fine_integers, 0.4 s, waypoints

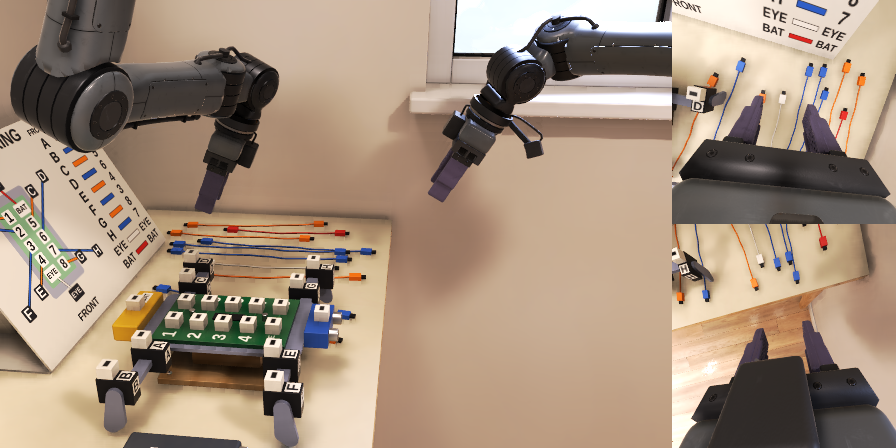R 409 -31 155, 7 48 -88, 100 -8 4, 48. L 377 347 129, -2 38 -92, 100 8 2, 53. Base. Camera -608 13 504, 92 11 -38, 12 -99 0
40857,-3101,15518,-20320,-18934,-5602,4821,37678,34732,12856,-19216,-20894,-3969,5343,0,0,0

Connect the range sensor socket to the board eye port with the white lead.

39668,-1874,14008,-19935,-19038,-5400,4521,37806,34910,11040,-18724,-18848,-5738,4643,16,-3,3
